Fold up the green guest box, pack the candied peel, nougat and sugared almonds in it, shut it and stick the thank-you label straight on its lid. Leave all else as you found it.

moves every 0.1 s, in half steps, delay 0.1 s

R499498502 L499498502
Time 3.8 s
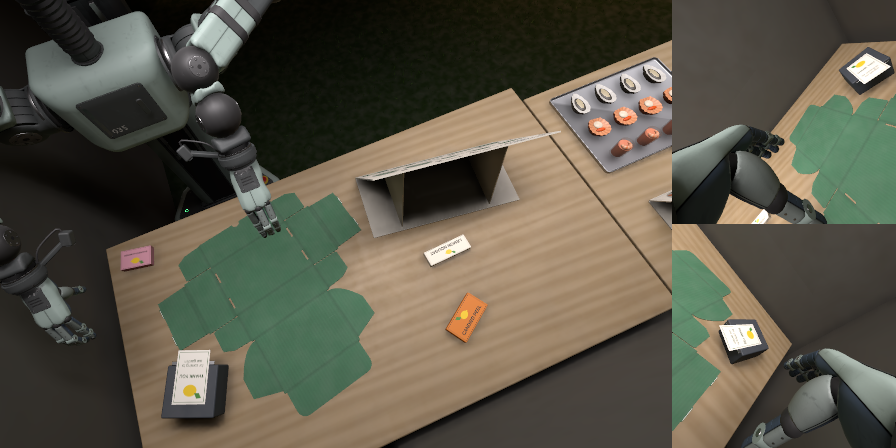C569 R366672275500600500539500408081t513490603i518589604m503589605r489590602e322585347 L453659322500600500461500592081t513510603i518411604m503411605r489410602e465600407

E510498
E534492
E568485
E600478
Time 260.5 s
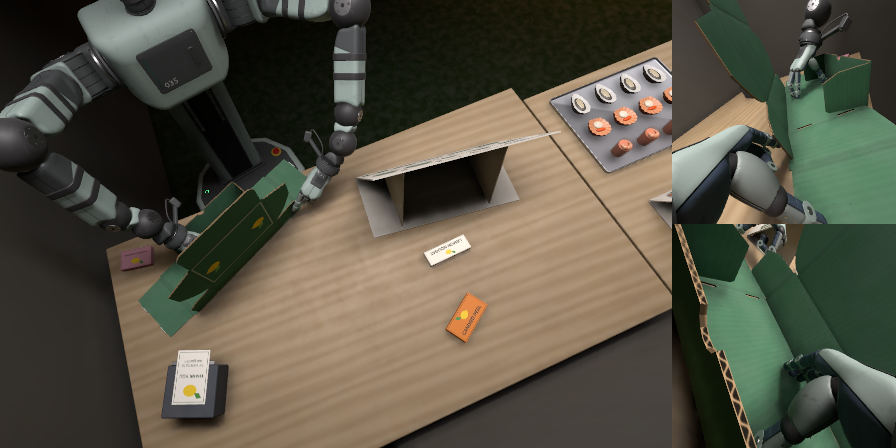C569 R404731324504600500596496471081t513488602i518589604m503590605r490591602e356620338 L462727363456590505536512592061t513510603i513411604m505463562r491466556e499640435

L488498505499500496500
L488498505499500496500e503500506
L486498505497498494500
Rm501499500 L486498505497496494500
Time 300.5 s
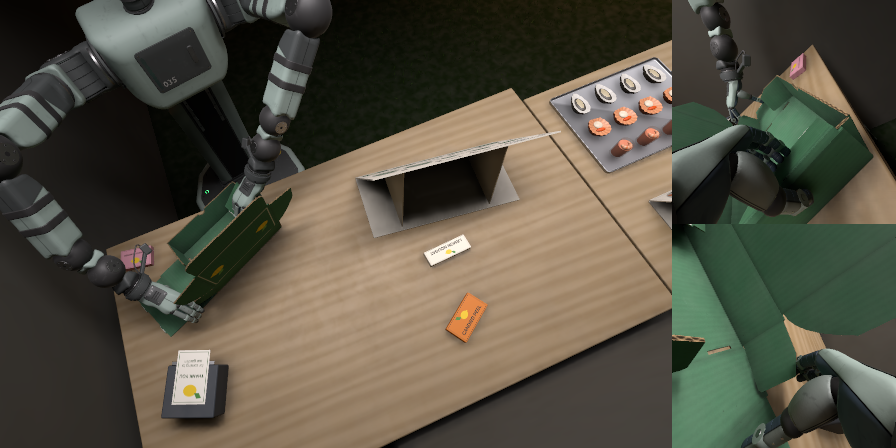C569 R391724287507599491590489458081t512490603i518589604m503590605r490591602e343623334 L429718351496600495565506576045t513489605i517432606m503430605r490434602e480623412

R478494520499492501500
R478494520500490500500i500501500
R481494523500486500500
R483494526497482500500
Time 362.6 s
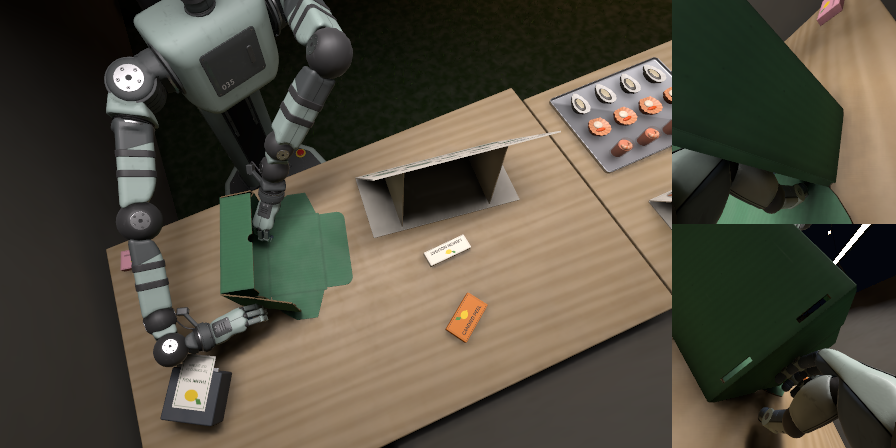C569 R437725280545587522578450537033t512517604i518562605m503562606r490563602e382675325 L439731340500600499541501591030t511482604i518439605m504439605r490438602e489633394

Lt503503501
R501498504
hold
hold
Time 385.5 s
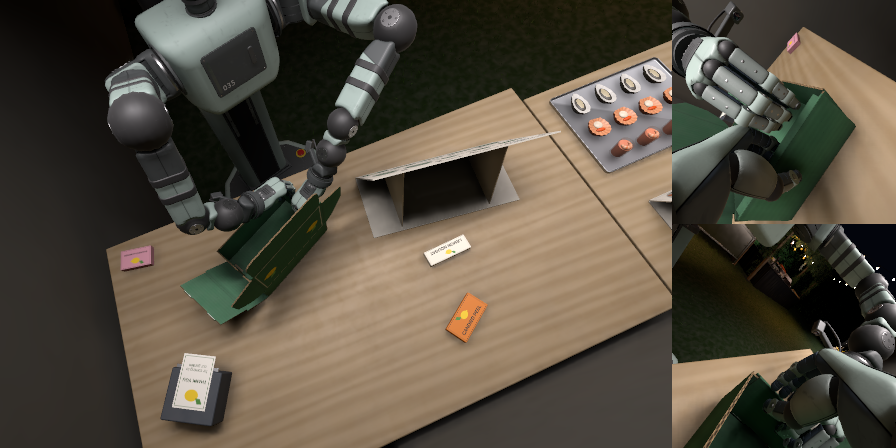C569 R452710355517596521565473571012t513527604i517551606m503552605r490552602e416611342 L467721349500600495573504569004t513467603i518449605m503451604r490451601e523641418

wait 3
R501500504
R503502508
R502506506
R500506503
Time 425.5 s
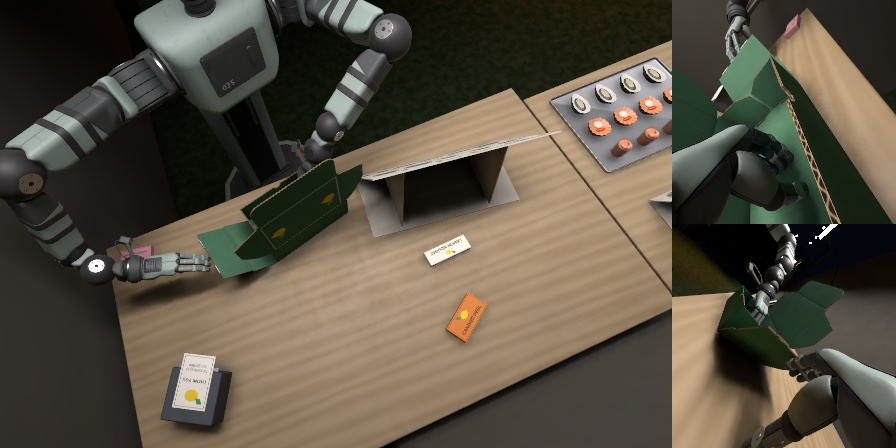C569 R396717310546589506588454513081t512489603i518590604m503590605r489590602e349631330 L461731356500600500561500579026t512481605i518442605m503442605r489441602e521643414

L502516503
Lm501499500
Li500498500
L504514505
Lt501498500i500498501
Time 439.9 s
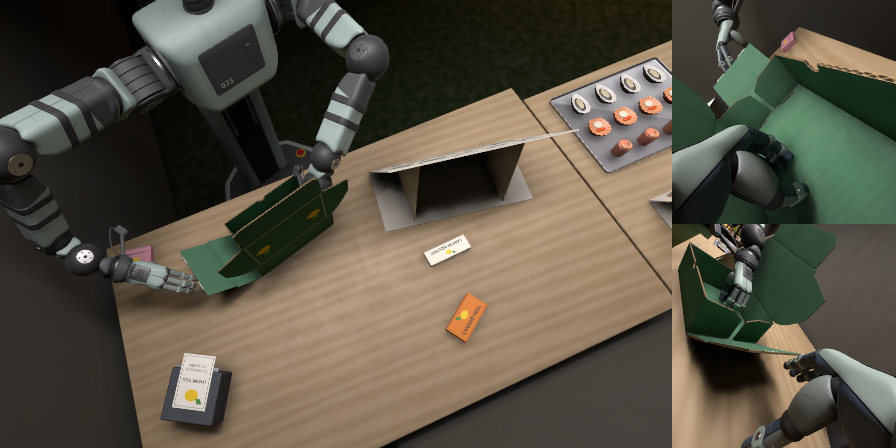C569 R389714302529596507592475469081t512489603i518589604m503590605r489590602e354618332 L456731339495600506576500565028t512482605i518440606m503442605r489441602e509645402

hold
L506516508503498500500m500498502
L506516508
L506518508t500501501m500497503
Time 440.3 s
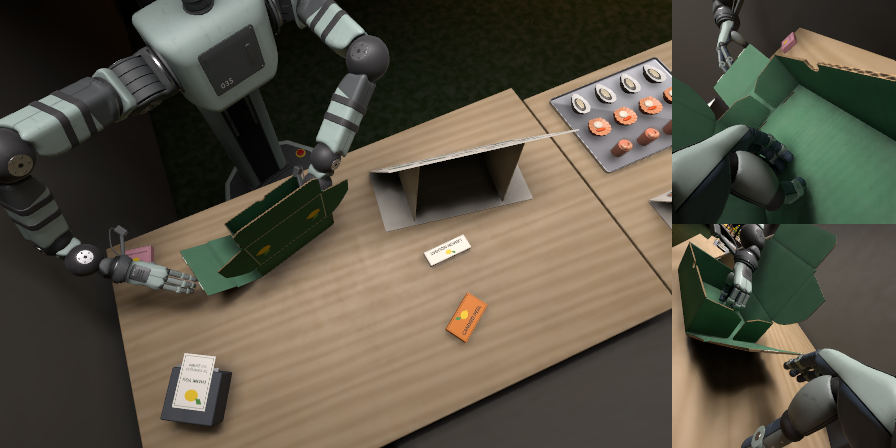C569 R389714302529596507592475469081t512489603i518589604m503590605r489590602e354618332 L456731339495600505576501565021t513476603i517442605m503443604r489441602e509646403

Lt499503501m500497503
Lm500496503
Lt499504501
Lt499505501m500495503
Lt499506502
Lt498507502m500494504
hold
Lt498509501
Lt498509501m500493504
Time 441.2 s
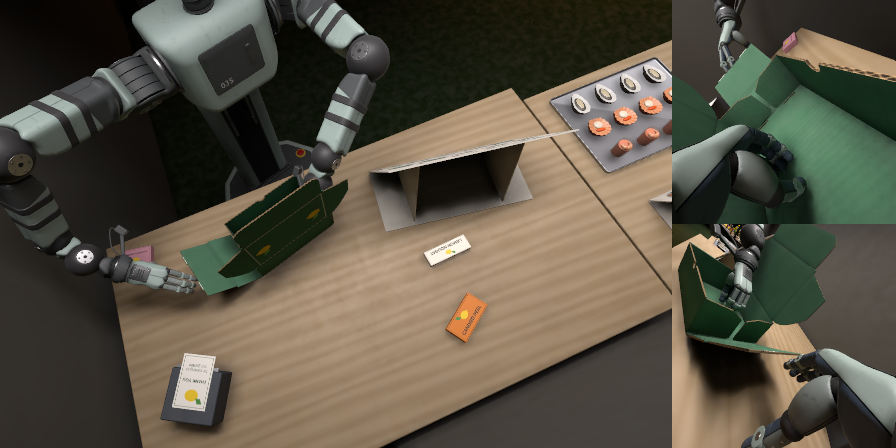C569 R389714302529596507592475469081t512489603i518589604m503590605r489590602e354618332 L456731339494600505576501565021t513476604i518442605m503443605r489441602e509646403

Lt498510501m500492504
Lt498509501
Lm499491503
Lt498508500m499490503
L506520508
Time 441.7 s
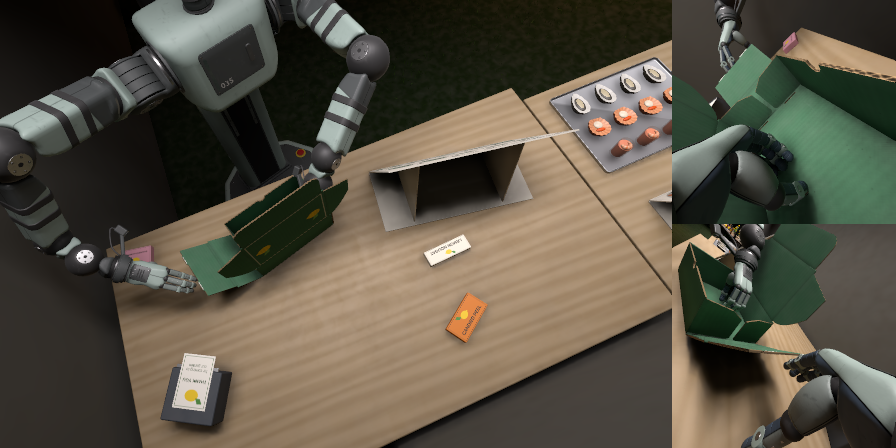C569 R389714302529596507592475469081t512489603i518589604m503590605r489590602e354618332 L456731339494600505576501565025t513480605i518442605m503443605r489441602e509646403

Lm500490503
L506518508
Lt499505501m500489504
Lt499504501
Lt500503501
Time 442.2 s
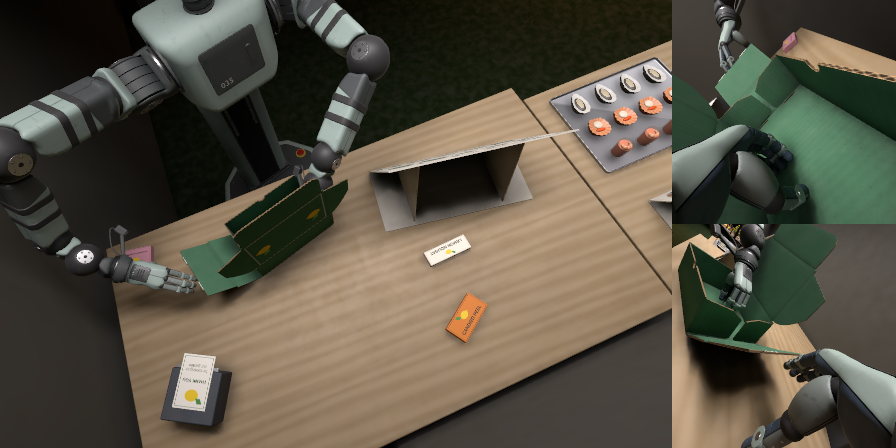C569 R389714302529596507592475469081t512489603i518589604m503590605r489590602e355618332 L456731339495600505576501565029t512483605i518442605m504442605r489441602e509646403

Lt500502501
hold
Lt500502500m499489503
Lt500501500
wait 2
Lt501500500
L504518505506500501500
L504518505508500504500
L504518505509500506500t501499500
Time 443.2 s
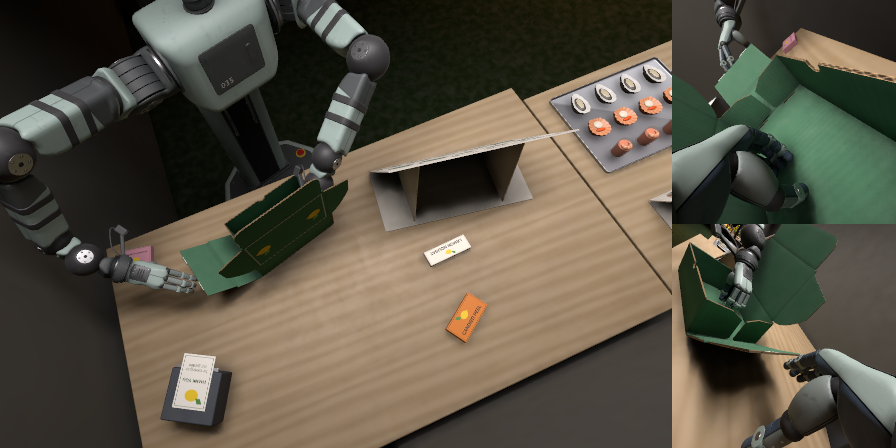C569 R389714302529596507592475469081t512489603i518589604m503590605r489590602e354618332 L456731339494600506576501565028t512482605i518442605m503441605r489441602e509646403

L504518505508500504500m499490504
L504518505507500502500t502499500
Lt502498500
hold
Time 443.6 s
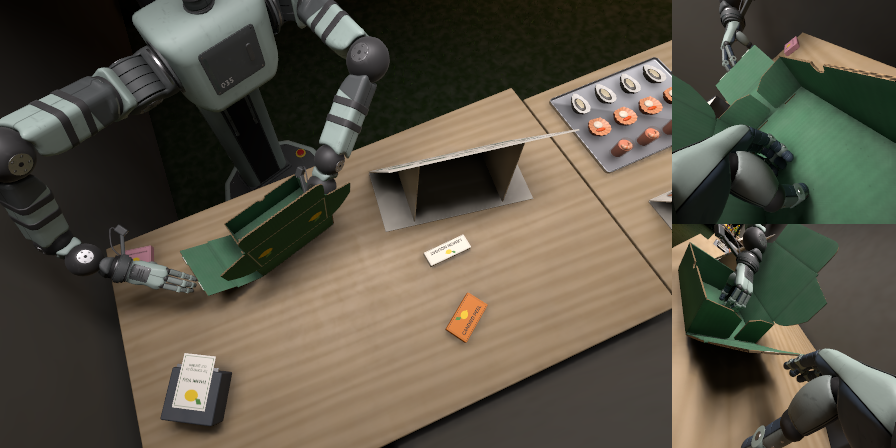C569 R389714302529596507592475469081t512489603i518589604m503590605r489590602e354618332 L456731339490599509576501565028t512482605i518442605m503441605r489441602e509647402

hold
Lt501498500
Lt501497500
R504496502498498501500
R509490506497494500500
R514482509495488496500
R519478508494480495500 Lt501497499
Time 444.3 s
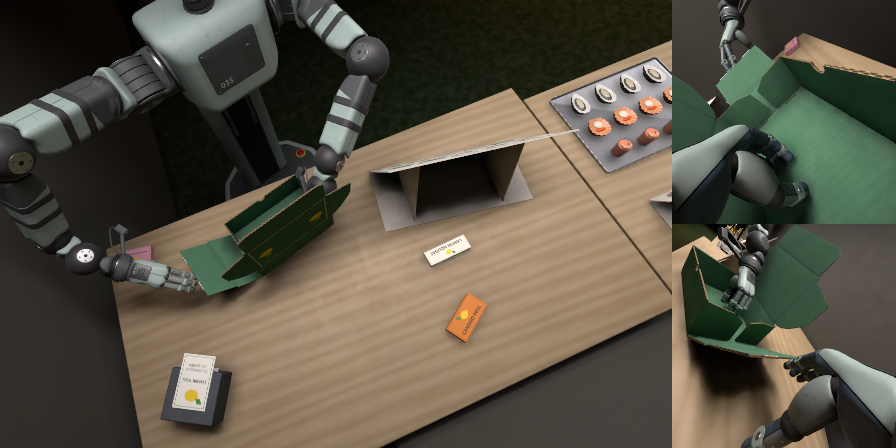C569 R390713303529596506593474472081t512489603i518589604m503590605r489590602e355617332 L456731339490599509576501565027t513481605i518442605m503441605r489441602e509647402

R522476509494476495500
R524476509494474492500
R527478510494472492500 Lt500501500
R527480510494472492500
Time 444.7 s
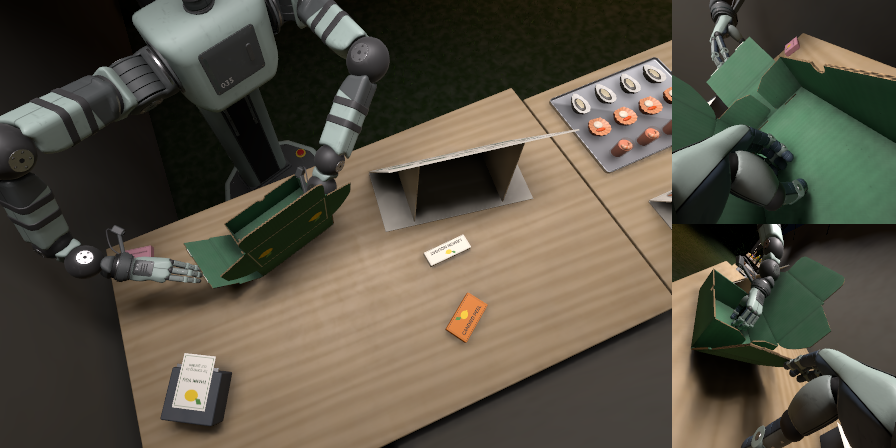C569 R395708305532594507594468491081t512489603i518589604m503590605r489590602e356616333 L456731339490599509576502565024t513478604i518442605m503441605r489441602e509647402

R530480510494472492500 Lm498489505
R531482512494472492500
R534486512495472494500i500501500
R535488514495472494500 Lt499501500
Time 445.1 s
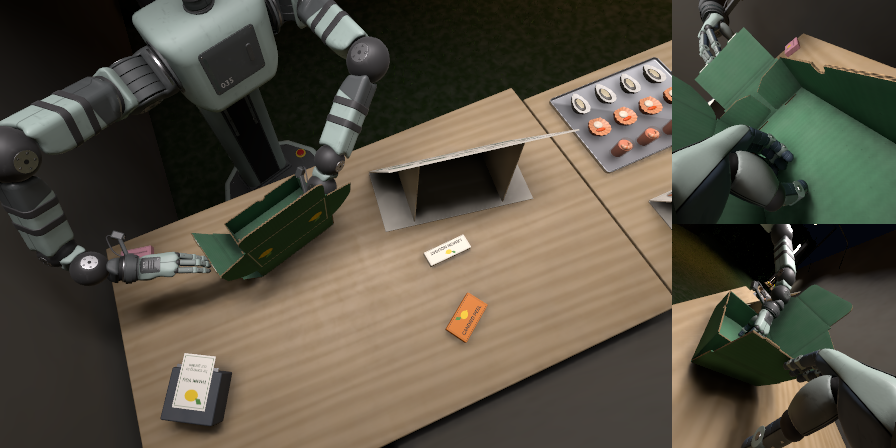C569 R401704307536593510592463512081t512489603i518589604m503590605r489590602e358617332 L456730339490599509576502565025t513479604i518442605m503442605r489441602e509647403

R531490512496476495500 Lm499488504
R527492510498482497500
R518494507498488497500
Ri500503499
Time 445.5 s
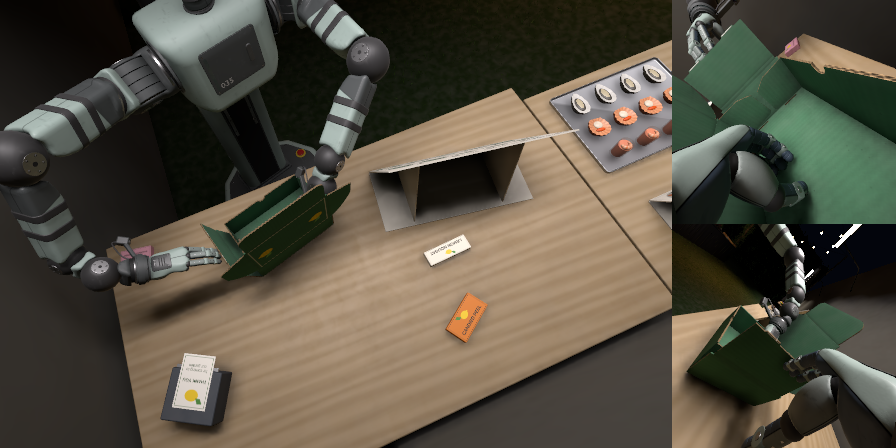C569 R407702309537592513588461526081t512489603i517588605m503590605r489590602e361618330 L456730339490599509576502565026t512480604i518442605m503442605r489441602e509647403

Lm499487504
hold
Ri501502499
hold
R503500500
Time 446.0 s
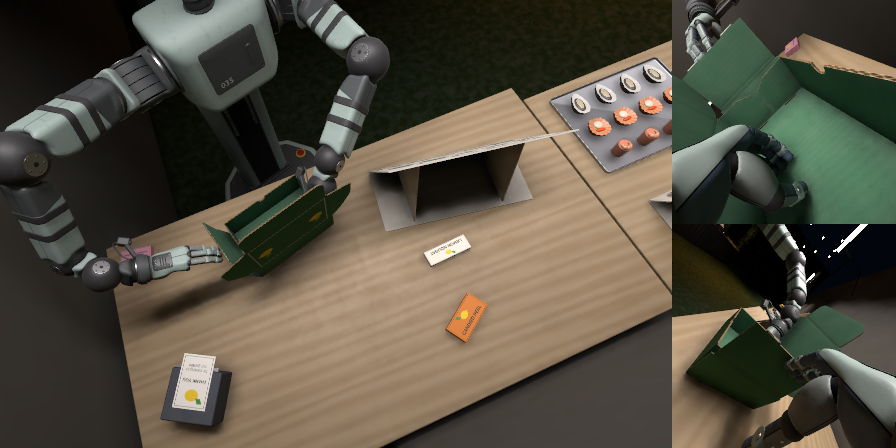C569 R408702309537592514587460528081t512489603i518589604m503590605r489590602e362618330 L456730339490599509576502565026t512480604i518442605m503442605r489441602e509647403

Lm499487504
Ri500504498
Ri500505498
hold
Ri500505498
Ri500505498
Lm499486503
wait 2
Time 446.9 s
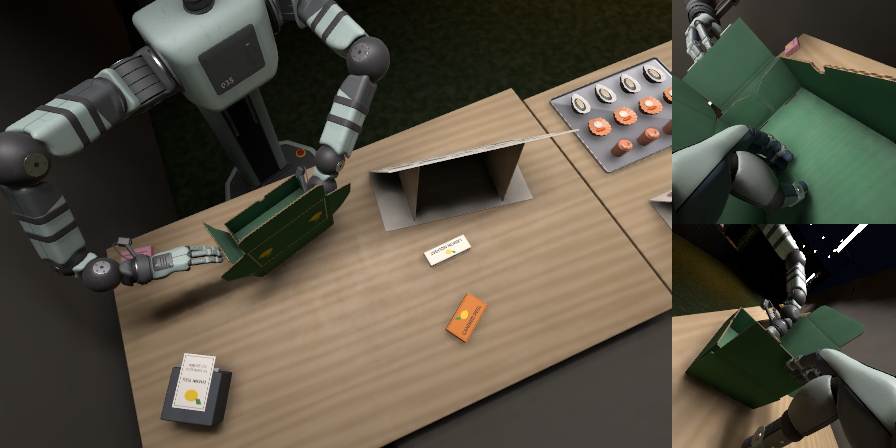C569 R408702309537592514587460528081t512489603i518590604m503590605r489590602e362618330 L456730339490599509576502565026t512480604i518442605m503442605r489441602e509647403

Lm499487504
hold
Ri500502499
R503500500i500499500m500498500r500498500
R507500502500498500500t500504501i500495501m500495500r500495500 Lt500500501m499487505
R512500506502496499500i500495501
R518500511500492497500
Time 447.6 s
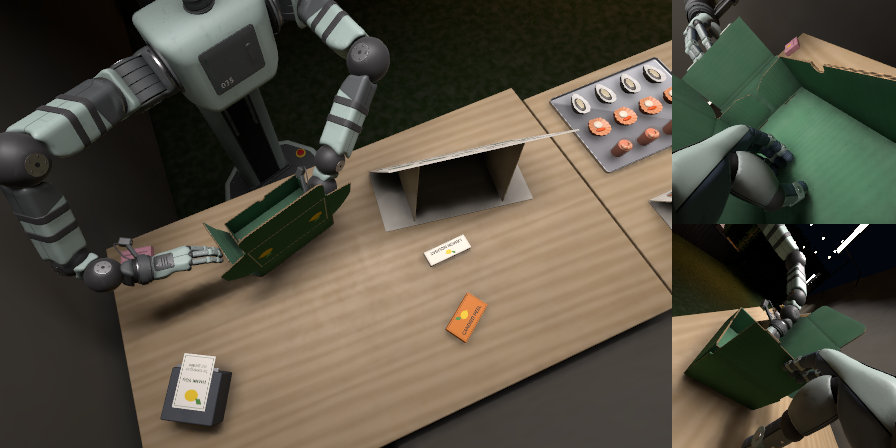C569 R409702309537592514587460529081t512490603i518587605m503588605r489588602e362618330 L456731339490599509576502565026t512480604i518442605m503441605r489441602e509647403

R524500515500490497500t500502501i500503499
R528500517499490498500i500504499
R528500517499490498500i501506498
R528502517500490497500t500501500 L502518506
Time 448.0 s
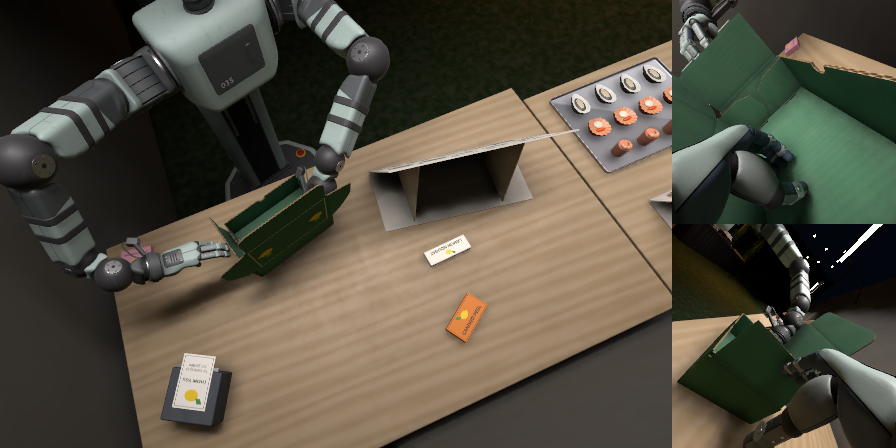C569 R414702312538591516584459535078t512493604i517583606m503585605r489585602e365619329 L456730339490599509576502565026t512480605i518442605m503441605r489441602e509647403

R526502515500490497500i501503497
R526504515500492497500i500504497 Lt501501499
R526506515502492499500i500503497
R526508515502492499500
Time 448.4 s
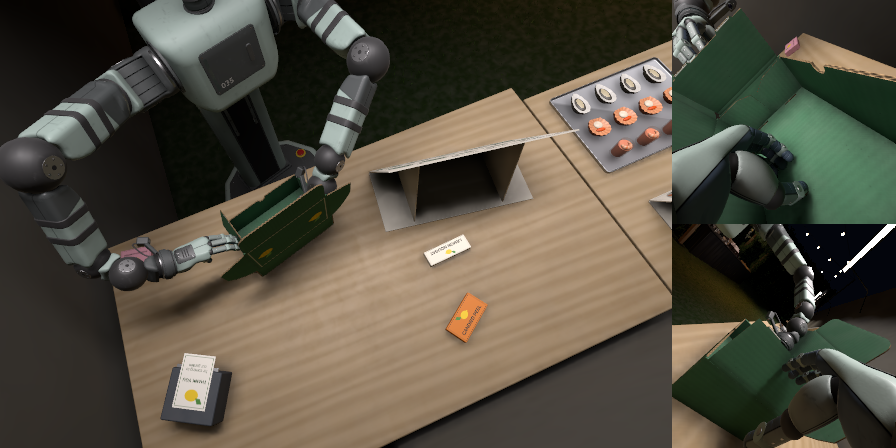C569 R420703316539590520581457540078t512494604i518585604m503585605r489585602e369619328 L456730339490599509576502565026t513480605i518442605m503441605r489441602e509647403

R526508515500492497500i500502499 Lt499500500
R526508515500492497500i500501500 Lt499500500
R526508515500492500500i500500501
R525512514500494500500
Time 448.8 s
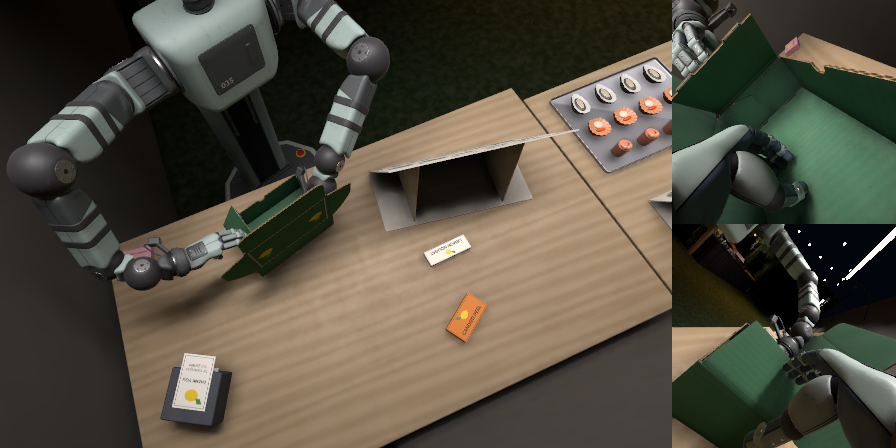C569 R425704319539589523577455545078t512494604i518584604m503585605r489585602e372621326 L456730339490599509576502565026t512480604i518442605m503441605r489441602e509647403

R525516514500494497500i500501501
R520516510502494499500i500503500
R516512508502494499500i500501500
R509506506
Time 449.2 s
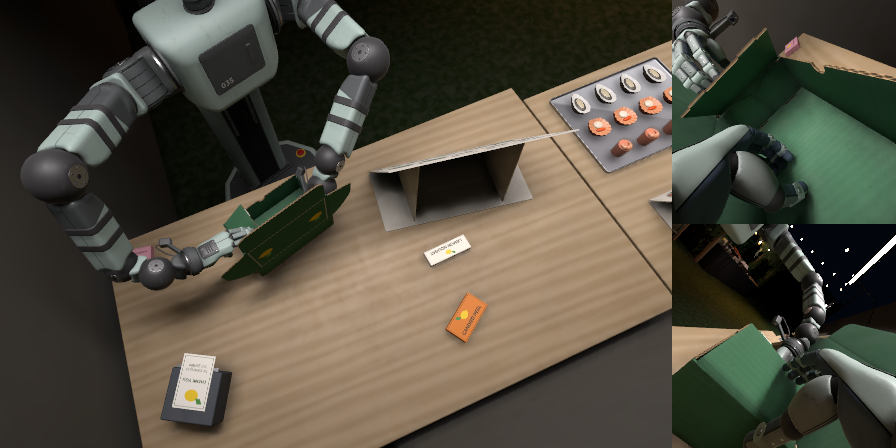C569 R429707321538589525575454548078t512494604i518585605m503583605r489585602e376624325 L456730339490599509576502565026t512480604i518442605m503441605r489441602e509647403

Ri500499501m501502501
Ri500499501m501503501
hold
R501502502t500502500i500498500m500499500r500498500
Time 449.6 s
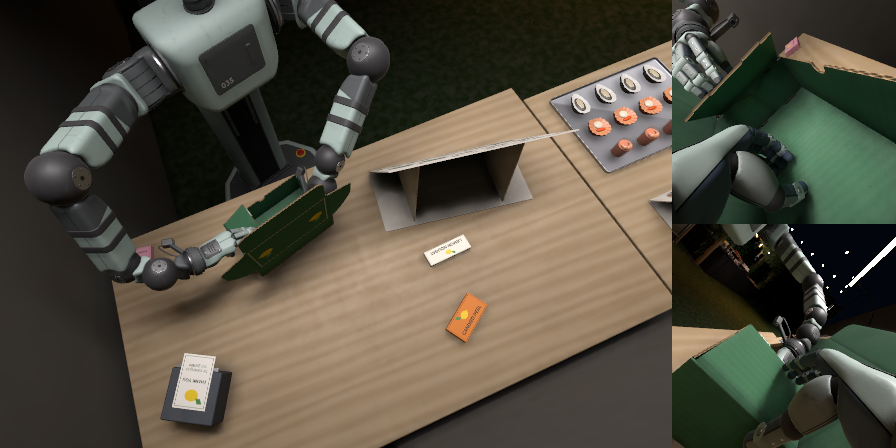C569 R430708321539589526574454549079t512494604i518585605m504585606r489585602e377625324 L456730339490599509576502565026t512480604i518442605m503441605r489441602e509647403

R502506503t500505500i500496500m500497500r500495500 Lm498486504
R506510505
R508514507498498501500i500497500m500496500
R508518507498496501500t500508501i500497501m500497500
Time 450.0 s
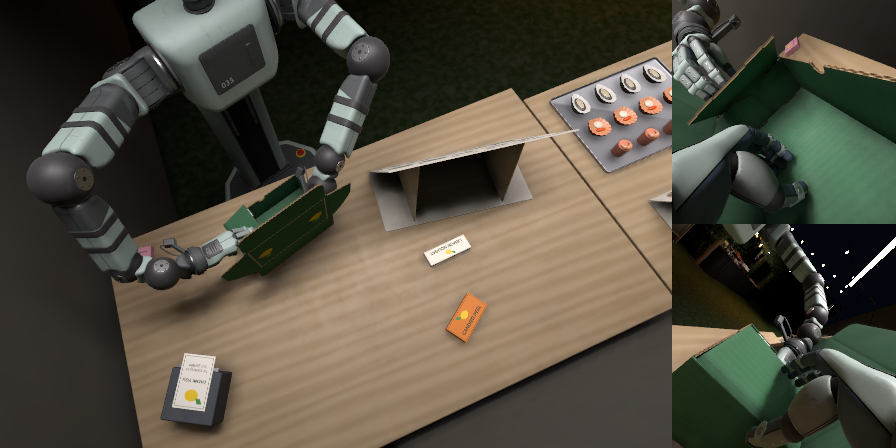C569 R431709322539589526574454549072t513498604i518581606m504584605r489581602e377626324 L456730339490599509576502565027t512480604i518442605m503441605r489441602e509647403

R506520508t501518501i500490501m500494500 Lm499486504
R506520508500496503500t500499500i500500499m500497500
R505516506t500495499i500501499m500497500
R508514507498498501500t501493499i500504499m500500499
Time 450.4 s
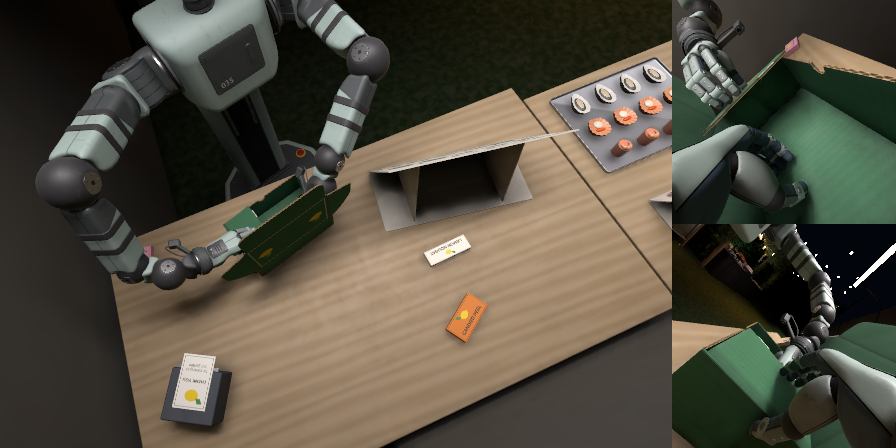C569 R432713323537589526573455551064t512502605i517577606m503580605r489580602e379628323 L456730339490599509576502565026t512480604i518442605m503441605r489441602e509647403

Rm500501500
Rt501497500m500501500 Lm499486504
Rt500499500
Rt500501500
Rt500503500i500498500m500498500r500498500
R500502500498500504500t500506500i500494500m500495500r500495500
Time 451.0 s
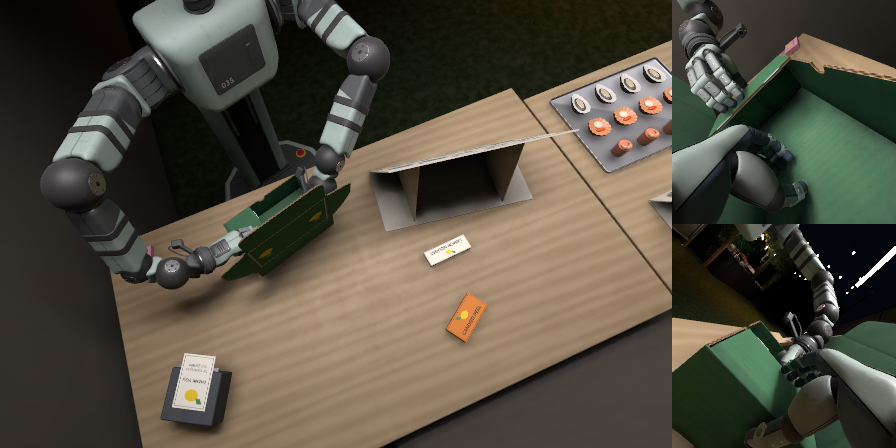C569 R432714324537589526573455552071t513497604i517581605m503580605r489580602e381629323 L456730339490599509576502565027t512480604i518442605m503441605r489441602e509647403

R498504501496500508500t500507500r500495500
R500508503491500512500t500509501i500496501m500497501r500495500
R502510503490500513500
R502510503491500514500t501509500i500495500m500496500r500496500
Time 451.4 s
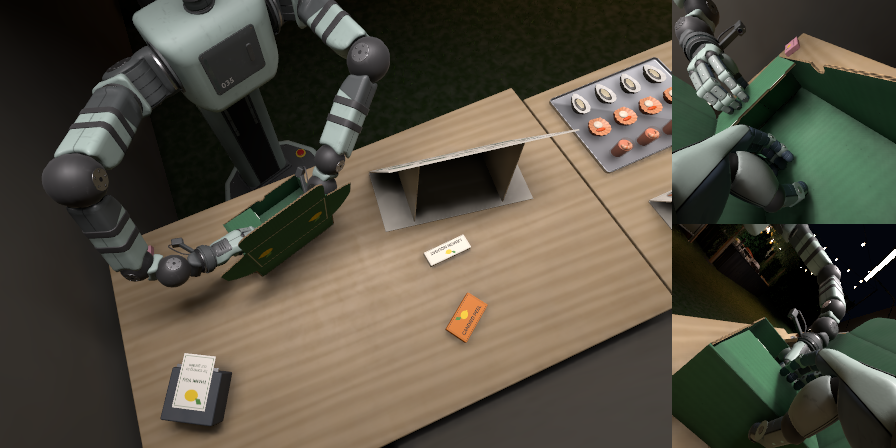C569 R432715324532592523575460553063t512501604i517576605m503578605r490575602e383626324 L456730339490599509576502565027t512480604i518442605m503441605r489441602e509647403

R500510503491500514500r500496500
R500510503491500514500t501508500
R501508502493500510500t501508500i500496500m500496500r500498500
Rt501509500i500495500m500495500r500497500
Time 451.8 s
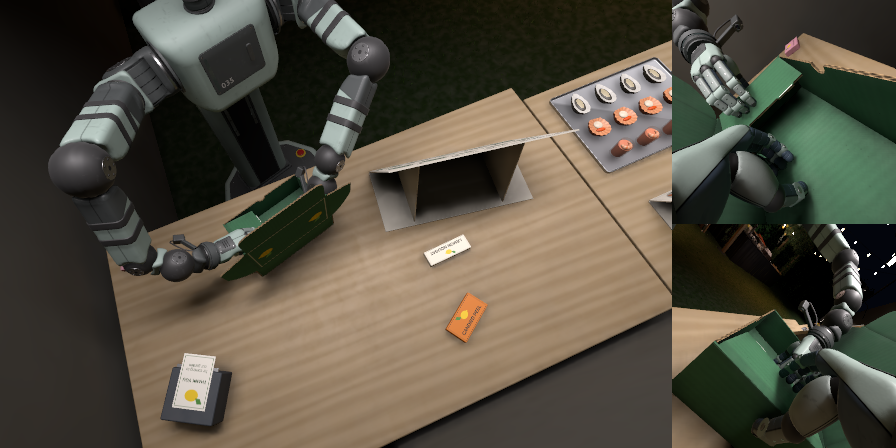C569 R431717324522596516579473555056t512506604i517573605m503575605r490571602e389621326 L456730339490599509576502565027t512480604i518442605m503441605r489441602e509647403

R500502500498500501500t501508500i500496500m500496500r500497500
hold
R501502502 Lm500486504
Rt501504500i500499500m500499500
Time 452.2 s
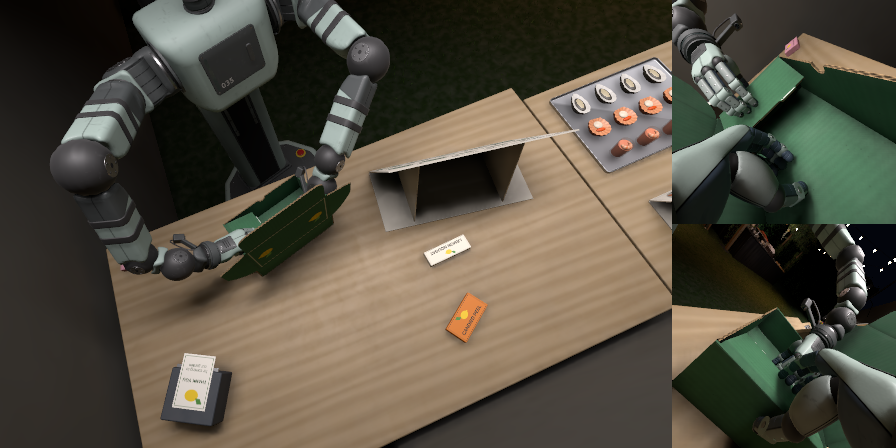C569 R431717323521597514579475556051t512508604i517570605m503572605r490568602e391620327 L456730339490599509576502565027t512480604i518442605m503441605r489441602e509647403

Rt501503500i501500500 L502516506501498494500
Rt501502500i500501500m501500500 L500516507498498491500
Rt501501500 L500516507496500488500m499487504
Rm500501500 L500516507494500489500
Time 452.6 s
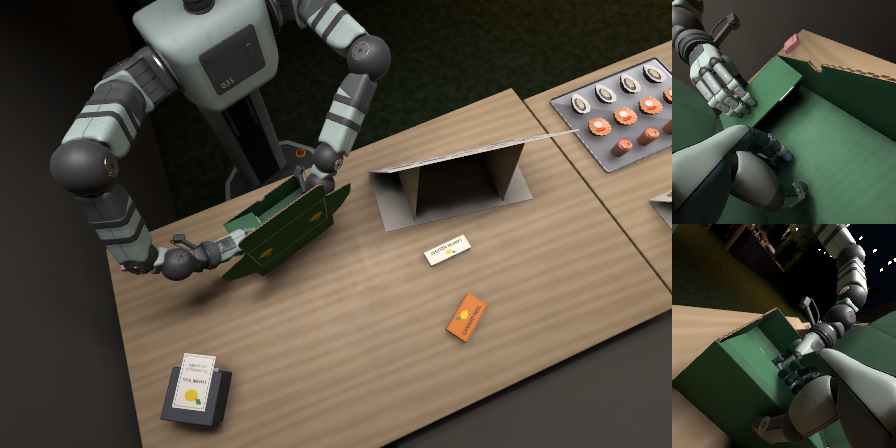C569 R431717323521597514579475556052t512507604i518571605m504572605r490568602e391620326 L456731339494600506576501565027t512480604i518442605m504440605r489441602e509646403

Rt500501500 L500516507494500489500
Ri500501500 L500516507496500491500m499487504
Rt500501500
Lm499488504
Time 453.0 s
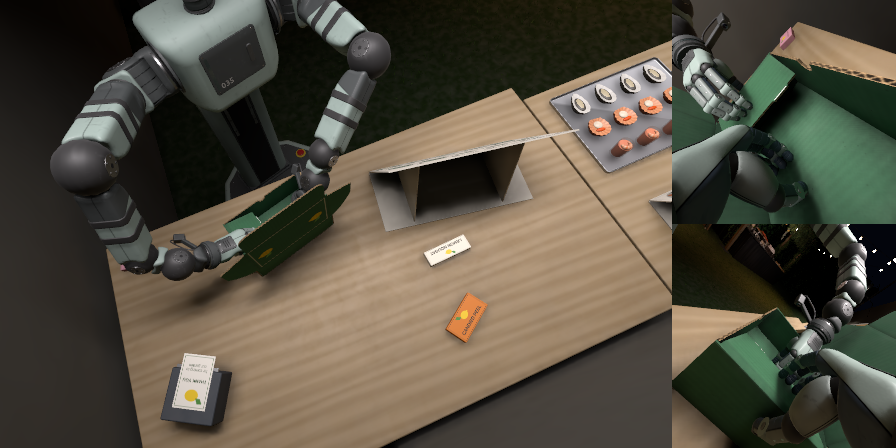C569 R431717324521597514579475556054t512506604i517571605m503573605r490568602e391621326 L456731340499600500576500565027t512480604i518442605m503440605r489441602e509644403

hold
hold
R501504502496500505500t501503500i500499500m500499500
R501504502493500510500t501508500i500497500m500498500r500499500
R501504502492500513500 Lm499488504
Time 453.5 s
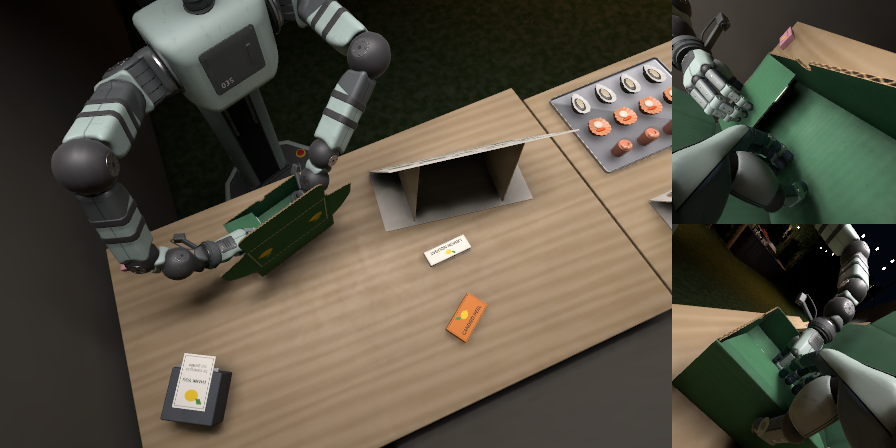C569 R431718324519597513580477556053t512507604i517572605m503573605r490568602e391620327 L456731340500600500576500565027t512480604i518442605m503441605r489441602e509644403

R501504502491500512500t500508500i500495500m500496500
R500506500493500510500m500496500r500499500
R500504500493500510500t500507500i500496500m500496500
Rt501507500i500496500m500496500
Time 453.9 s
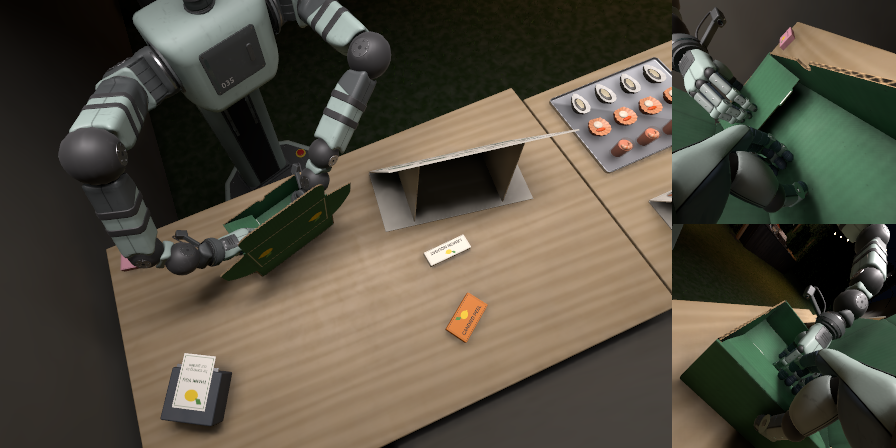C569 R431719323511599508581486557048t512510604i517569605m503571605r490567602e396617329 L456731340499600500576500565027t512480604i518442605m503440606r489441602e509644403

R500502500t501507500i500496500r500499500 Lm499489503
Rt500505500i500497500
Rt500504500i500499500
Rt500502500m500499500
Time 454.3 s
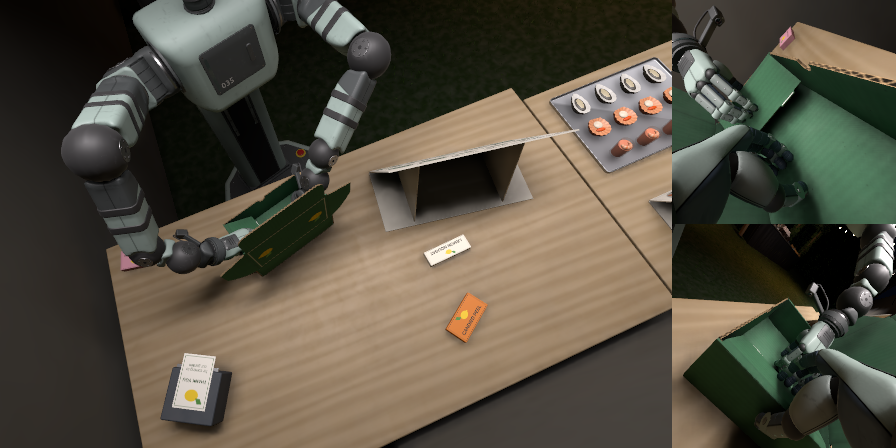C569 R431719323509599506581489557044t512512605i517567605m503569605r490566602e398616330 L456731340499600500576500565027t512480604i518442605m503441605r489441602e509644403

R501502502500500503500t500504500i500499500m500498500
R498504501498500504500t500506500i500497500m500497500r500499500
R497504500496500505500t500508499m500496499
R496506498496500505500i500496499 Lt500500501
R496506498496500505500i500496499m500495499r500499500 Lm499490504
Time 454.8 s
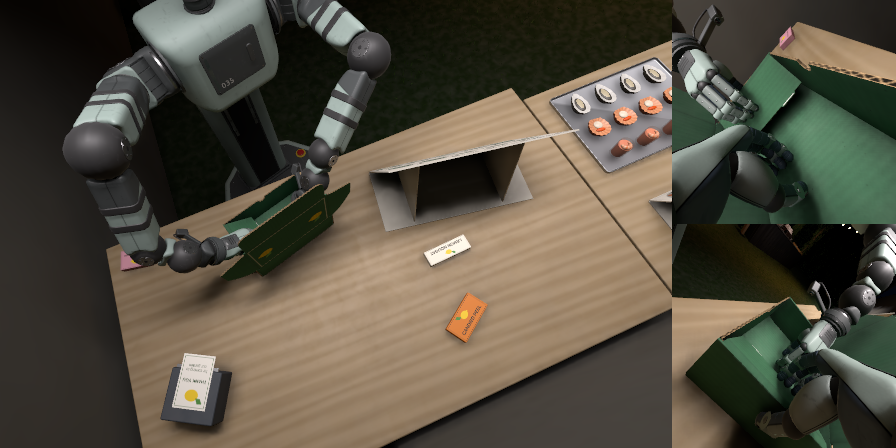C569 R430719323506600505581492557042t512513605i517566605m503568605r490565602e399615331 L456731340499600500576500565027t512480604i518442605m503440605r489441602e509644403

R496506498496500505500i500495500
R496506498496500505500m500495500 Lt501500500
L502516503m499491503
Rt500505500i500495500m500496500r500499500
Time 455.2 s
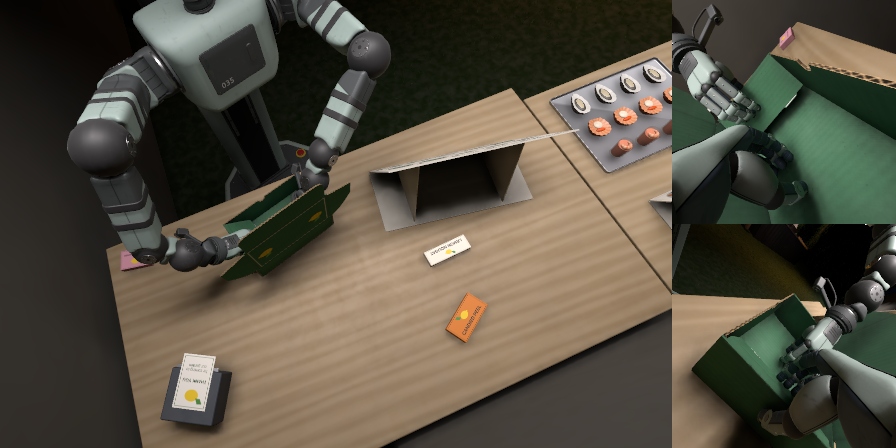C569 R430720322503600502582496558037t512516604i517565605m503566605r490565602e401615332 L456731340500600500576500565026t512480605i518442605m503440606r489441602e509644403

Ri500495499m500496499
hold
Rt501505499r500499500 Lm500491503
Rt501506499m500497500
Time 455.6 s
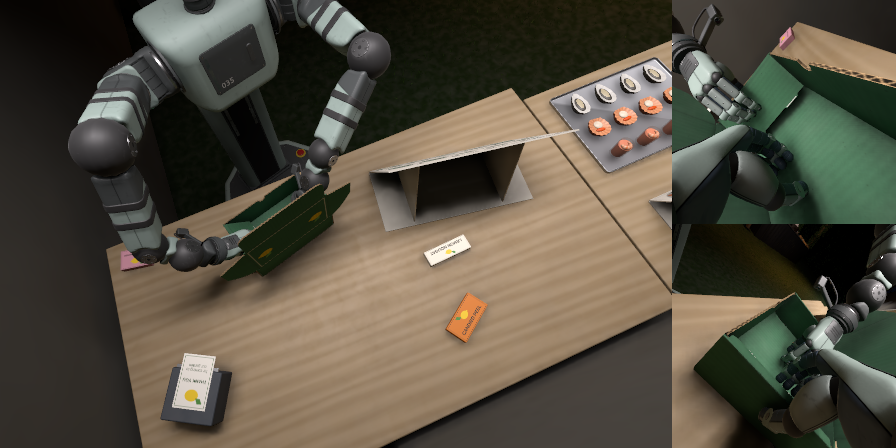C569 R429720322502600502582497558034t512517604i517563605m503564605r490564602e401615332 L456731340499600500576500565026t513480605i518442605m503441606r489441602e509644403

Ri500496500m500496500
R500502500498500501500t501506499i500495500r500499500
R499502498t501508499i500495499m500496499
R496502498498500504500t501509499i500494499m500495499r500499500
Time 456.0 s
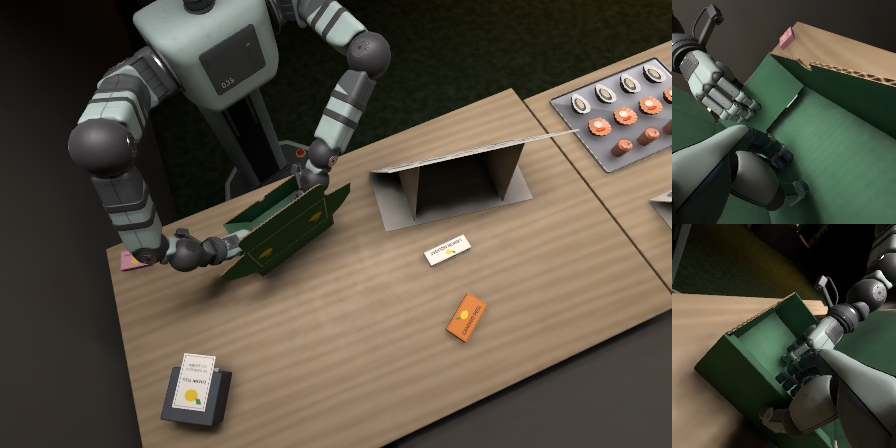C569 R429720322502600501582497558031t512518604i518561605m503563605r490563602e401614332 L456731339500600500576500565027t513480605i518442605m504441606r489441602e509644403

R496502498498500504500t501510498i500493499r500498500
R496502498t501510498i500493499m500495499
R496502498498500501500t501511497i500492498m500495499 Lm499492503
Rt501511497i500491498m500495499r500498500 Lt500500499m499492502
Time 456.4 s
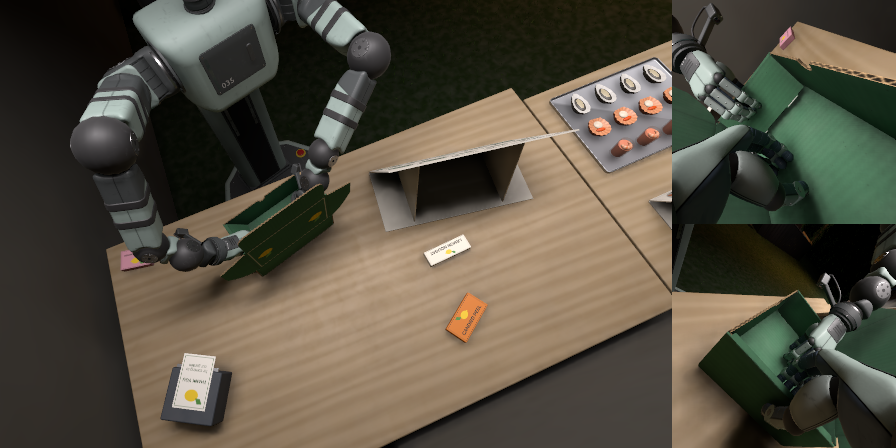C569 R428721322500600500582500558025t512523604i518559605m503560605r490561602e402614332 L456731339500600500576500565027t513480605i518442605m504441606r489441602e509644403

Rt501511497i499491498m500494499
Rt501511497i499491498r500498500
Rt501513497i499492498m500495499r500498500
Rr500498500 Lt500499501i500499501
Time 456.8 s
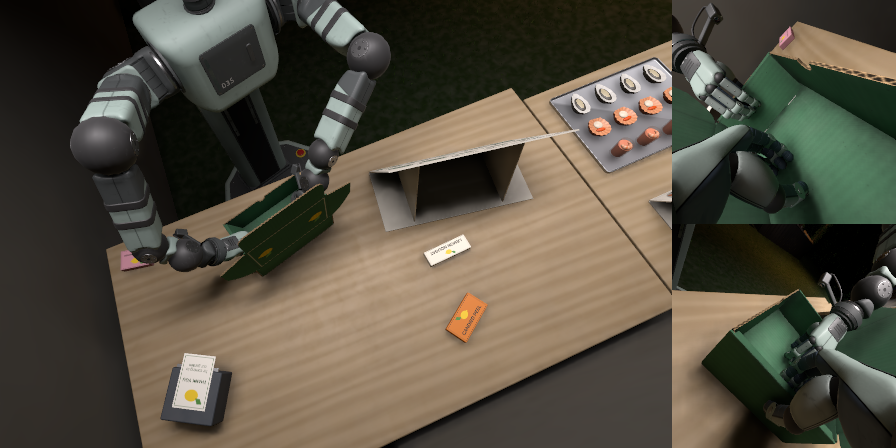C569 R428721321499600500582501558017t512526603i517554604m503556604r490559602e402614332 L456731339500600501576500565027t513481604i517442605m503441605r489441602e509644403

Rt501509498i500495499m500498500
R502498503498500501500t502511496i500494498m501497499r500498500
R503500500496500505500t502514496i500492498m501496499r500498499 Lm499492503
R503500500496500508500 Lt499499500
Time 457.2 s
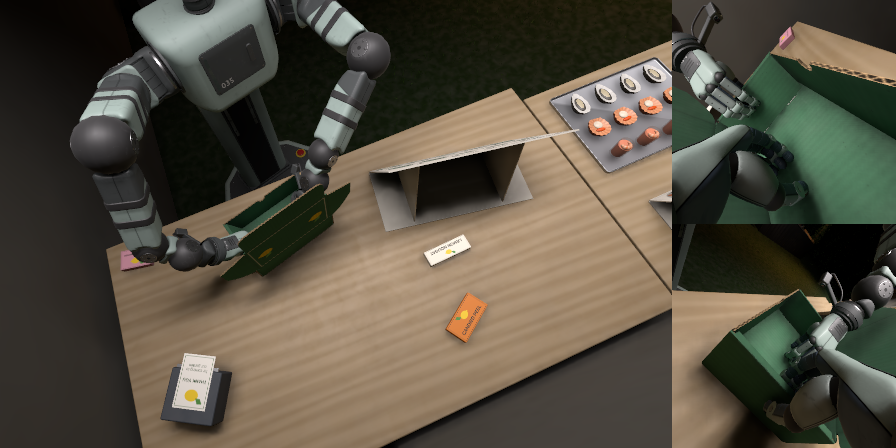C569 R428721321499600499582501558016t512526603i517554604m503555605r490557602e403614333 L456731339500600501576500565026t513480605i517442605m503440605r489441602e509644403

R501500502494500509500t502516495i500491498m500495499r500498500
R500500500493500508500t501515496r500499500
Rt501513496i500493498
Rt501510497i500495498m500497499 Lt499500500m499493502
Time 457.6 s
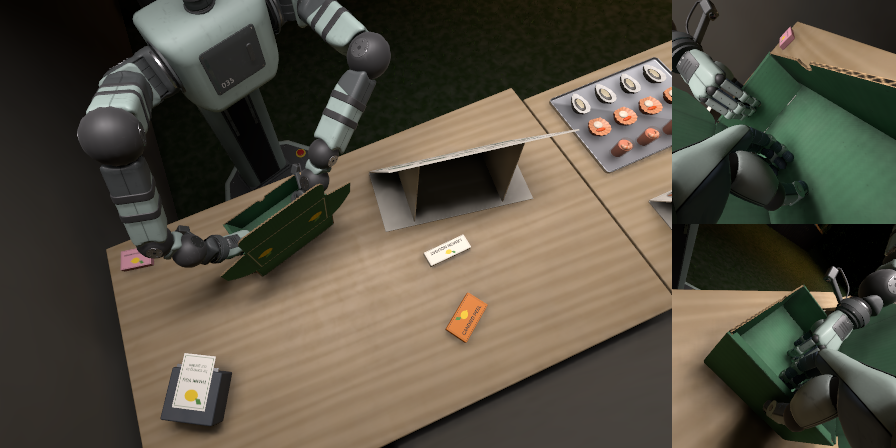C569 R428721321493600495581508558016t512526604i517553605m504555605r490555602e406612335 L456731340500600501576500565026t513480605i517442605m503440605r489441602e509644403

Rt501506498i500497499m500498499 Li501499500
Rt500504499i500498500m500499500r500501500 Lm500494502
Rt500506498i500496499m500498499 Li501498500
R497500500502498499500t501512496i500492498m500496499r500499500
R497500500504498495500t501517494i500490497m500494498
R496500498504498495500 Lm500495502
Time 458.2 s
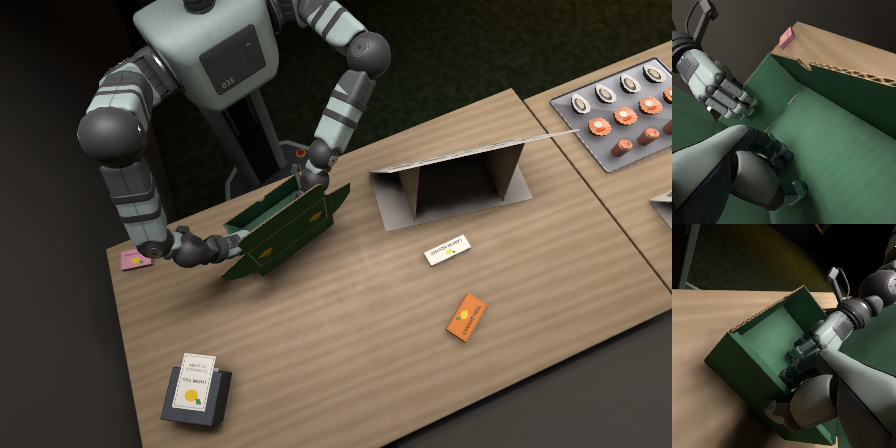C569 R428721321494600496581507558016t513526604i518554605m504555605r490556601e406612335 L456731340500600501576500565027t513480605i518441605m503440605r489441602e509644403

R494500499504498495500i499489497m500494498
R494500499504500495500m500493498r500498500 Lt499501500m500495503
R493500498505500496500 Li499499500m500496503
Rt502515495 Li499500500
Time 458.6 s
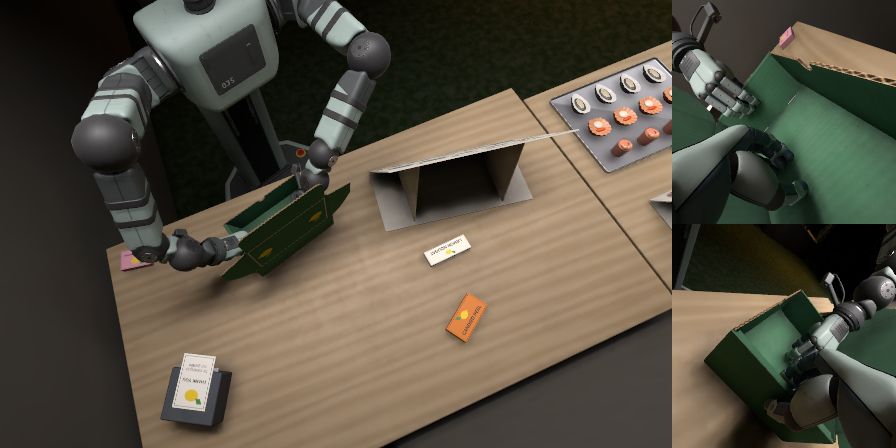C569 R427721321499600499581502559015t512528603i517554605m503555605r490555602e403613333 L456731339500600501576500565027t513480605i518441605m503440605r489441602e509644403

hold
Li500501500
Ri500488496r500497499 Lm499495502
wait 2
R497500500500500500500
Lt499500500
hold
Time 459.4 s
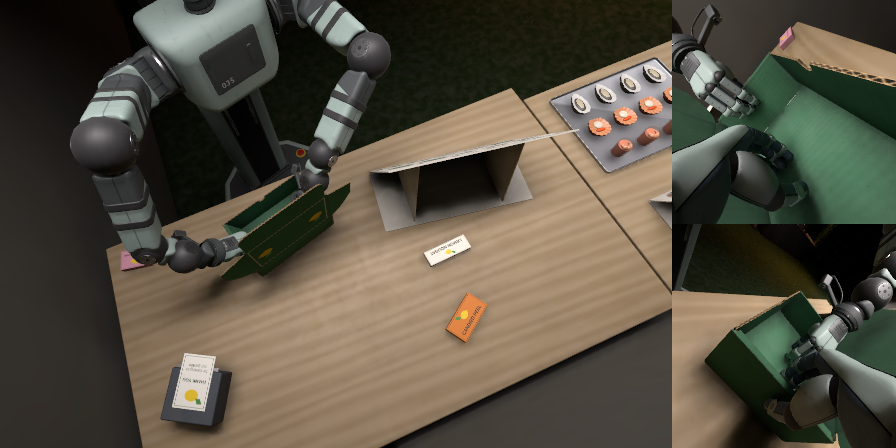C569 R427720321499600500580501559014t513528603i518554605m503555605r489555602e402614332 L456731339499600501576500565027t513480605i518441605m503441605r489441602e509644403

Lm500496502
hold
R496500501502500496500
R496500501507500492500
R496498501508500491500
